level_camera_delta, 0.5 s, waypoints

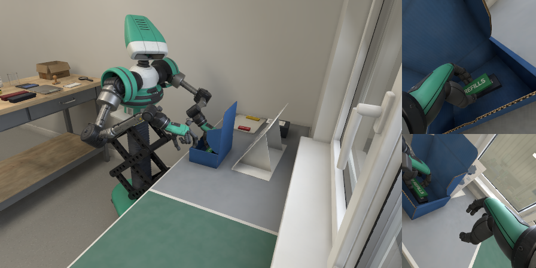R -48 543 988, 26 96 0, 96 -26 1, 56, tips 14 12 124, 23 82 125, 7 82 126, -10 40 66, -21 39 60. L 83 666 1207, 9 100 -2, -91 9 41, 30, tips 15 -23 124, 23 -68 125, 7 -68 125, -10 -43 56, -22 -42 51. Base. Camera 710, 2 44 90, 100 -3 0

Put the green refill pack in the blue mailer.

R500500500500500500501t500500500i500500500m500500500r499500500l501500500 L501512500499499500485t500494499i500503499m500503499r500501500l501500500 B500500500
